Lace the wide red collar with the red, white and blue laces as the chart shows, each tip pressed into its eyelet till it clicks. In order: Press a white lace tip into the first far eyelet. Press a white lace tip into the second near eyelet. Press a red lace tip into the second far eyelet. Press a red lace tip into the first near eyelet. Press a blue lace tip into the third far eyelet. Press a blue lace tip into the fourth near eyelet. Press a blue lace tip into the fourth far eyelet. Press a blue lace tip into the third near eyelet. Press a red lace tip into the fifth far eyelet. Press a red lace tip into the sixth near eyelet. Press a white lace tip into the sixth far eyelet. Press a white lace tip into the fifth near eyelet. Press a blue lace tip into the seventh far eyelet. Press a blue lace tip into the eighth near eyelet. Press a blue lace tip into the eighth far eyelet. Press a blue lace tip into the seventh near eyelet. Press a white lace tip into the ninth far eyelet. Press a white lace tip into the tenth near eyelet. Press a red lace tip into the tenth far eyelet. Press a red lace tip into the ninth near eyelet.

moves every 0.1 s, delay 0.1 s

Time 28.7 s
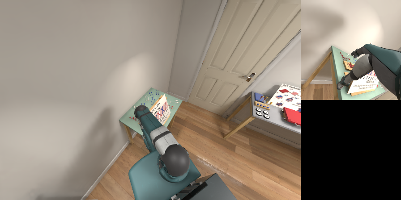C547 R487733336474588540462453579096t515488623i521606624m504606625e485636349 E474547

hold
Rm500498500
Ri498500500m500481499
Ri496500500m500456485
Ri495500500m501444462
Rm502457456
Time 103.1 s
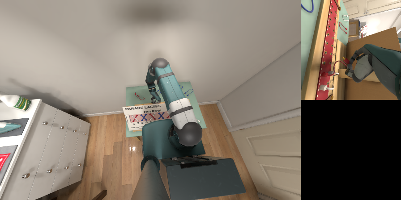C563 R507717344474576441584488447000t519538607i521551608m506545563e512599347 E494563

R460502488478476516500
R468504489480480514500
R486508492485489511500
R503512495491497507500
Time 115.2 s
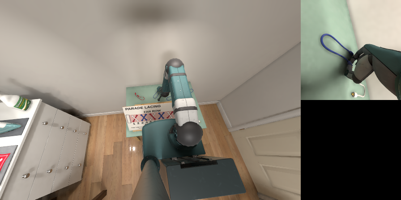C563 R531740397533592520447500585001t518534606i519557607m506544566e533603352 E494563

R500481500
R500487500
Rm500500501
hold
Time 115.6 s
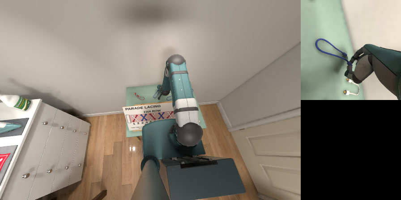C563 R530733397533592521447500585002t518534606i519557608m506545564e533596351 E494563

hold
R495502482499502502500
R491505464497503505500
R494510458497505506500
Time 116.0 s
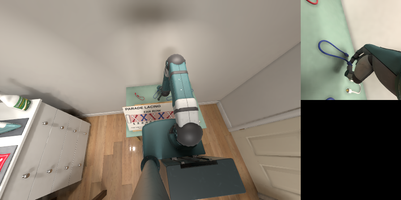C563 R529734392531593519448500586002t518534606i519557608m506545565e532596351 E494563

R501516463497506505500
R510518481498506503500
R514516499499505501500
R511510505
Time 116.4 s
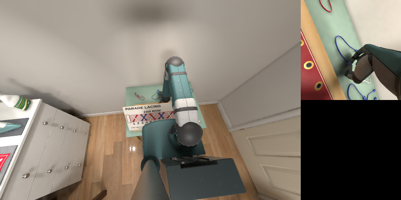C563 R531740380527595513455500590002t518534606i519557608m506545565e532600352 E494563

hold
Rt500503499i500495498
Rt500504499
Rt500503499i500496498
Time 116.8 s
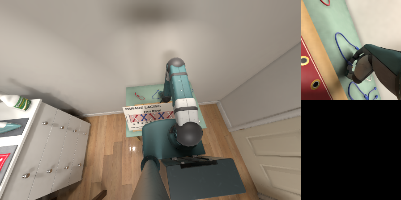C563 R532742381527595513457500590002t518534606i519556607m506545565e534602353 E494563

Rt500501500i501499500
Rt500499500i500501500
Rt500496500i500504500
Rt500494500i500506500
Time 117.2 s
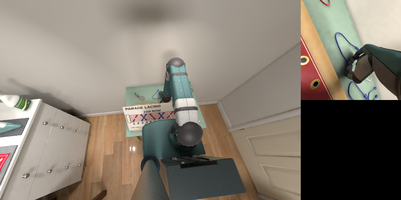C563 R532742381527595513457500590003t518533606i519557607m506545565e534602353 E494563

Rt500493501i499509500m500499504
Ri499509501m500500506
Rt499497500i498507501m500500506
Rm500500505
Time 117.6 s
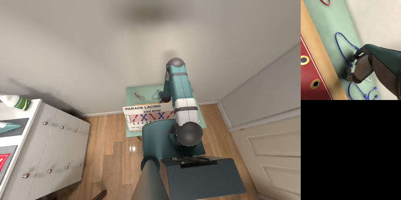C563 R532742381527595513457500590013t518527607i518565607m506544569e534602352 E494563

Rt500501499i499500500m500499504
R500500500t501505499i501496499m500499501
R500495500t501508498i501493498m500500497
R500489500i501493498m500500497
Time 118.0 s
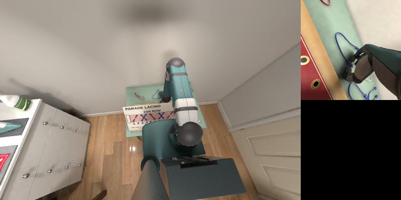C563 R532742381527595513457500590011t517529606i518565607m506543573e534602352 E494563

R500484500t500505498m500500497
R500483500499502502500t499497502i499504502m500499503
R500489500494511508500
R499495500489521514500t500495502
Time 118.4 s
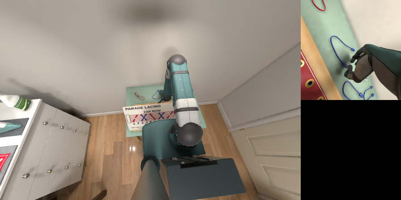C563 R532735381525596511459500591005t517533605i518562606m507543571e534596352 E494563

R498499500487527517500m500501502
R498500499486530518500
R499500499486531516500
R499500499486531515500
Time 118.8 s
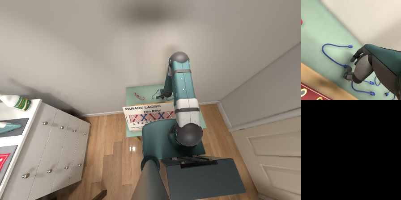C563 R530735380500599487496513599010t518529606i517565608m507543574e535592351 E494563

R498500499486532514500
R498500498486533512500
R498499498486534511500
R498499498486534509500
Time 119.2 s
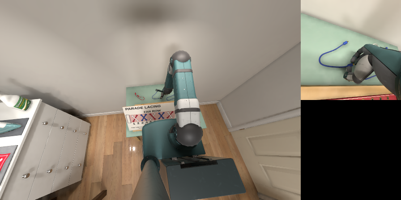C563 R528735379475593475532533589010t518529606i517565608m507544574e537590350 E494563

R498500499486534507500
R498500499486534506500
R498500498485535504500
R497499498485535502500
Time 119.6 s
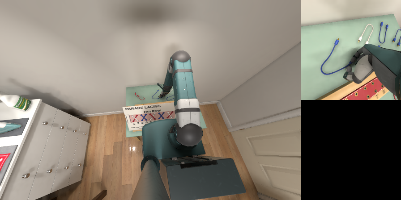C563 R526735378449583476567555550010t518529606i517565608m507544574e537590350 E494563

R497499498486535500500
R497499498486535498500
R496499498486534496500
R495499499486534494500
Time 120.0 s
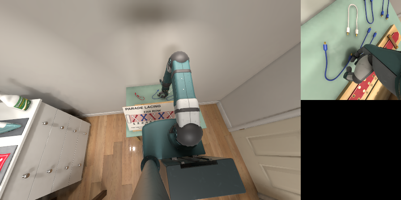C563 R525734378440579488580560499010t518529606i517565608m507544574e535591350 E494563

R495499499486534492500
R496499499486534490500
R496500499486533487500
R495500499486532485500
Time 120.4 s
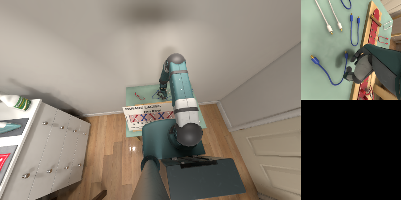C563 R523734377448586500574544449010t518529606i517565608m507544574e532595351 E494563

R495499499487531483500
R496499499488529482500
R496500499489526482500
R497500500491523482500
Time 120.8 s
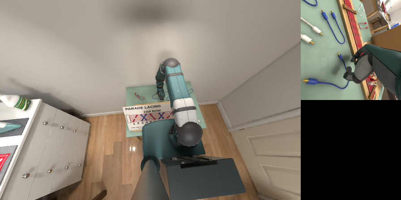C563 R522734377468595502554519418010t518529606i517565608m507544574e527602352 E494563

R497500500494517486500
R498500500496511490500
R499500500
R500500500499501499500
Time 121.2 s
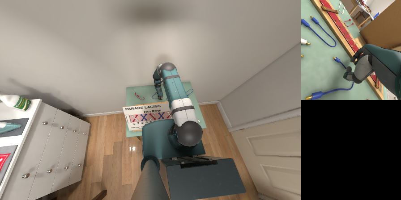C563 R522734377490599497531500405010t518529606i517565608m507544574e524610352 E494563

hold
hold
R507508502500502500500t500505500i501495500
R512516503500503500500
